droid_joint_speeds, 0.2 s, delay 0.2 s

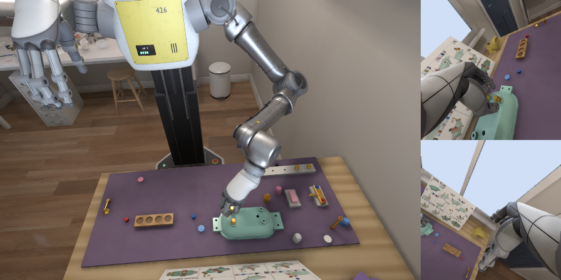R joints 96 55 -52 107 -103 100 -111, 556 -90 568, 0 0 -100, 100 0 0, 104, tips 9 -10 133, 25 112 135, 7 113 135, -11 113 131. L joints 22 46 -36 107 53 -53 -6, 608 222 111, 6 -5 -100, -66 75 -8, 33, tips 14 -25 134, 26 -75 135, 7 -75 135, -11 -44 69. Torso joints 841. Base. Camera 947 163 780, -69 1 -72, 6 100 -5

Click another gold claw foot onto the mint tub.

[-0.01, 0.00, 0.00, 0.00, 0.00, -0.01, 0.00, 0.00, 0.000, 0.000, 0.000, 0.000, 0.000, 0.000, 0.000, 0.000, 0.000, 0.000, 0.000, 0.000, -0.50, 0.20, 0.39, 0.36, -0.28, -0.06, 0.40, 0.69, 0.000, 0.000, 0.000, 0.000, 0.000, 0.000, 0.000, 0.000, 0.000, 0.000, 0.000, 0.000, 0.002, 0.000, 0.000, 0.00]
